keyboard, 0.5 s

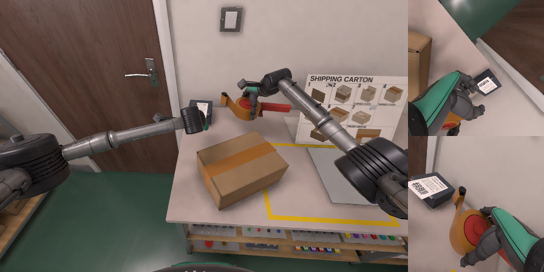R 193 450 591, -3 100 2, -11 -3 99, 96, tips 16 -14 122, 22 112 120, 5 105 126, -13 100 122, -27 99 104. L -35 419 528, 7 7 100, 1 -100 7, 39, tips 15 -20 124, 21 -74 126, 4 -73 126, -12 -74 122, -28 -76 109. Base. Head 0 45. Camera 1416, 0 73 69, 100 0 0

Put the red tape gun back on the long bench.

R> f46 s1 k1 x4 L> a1 f46
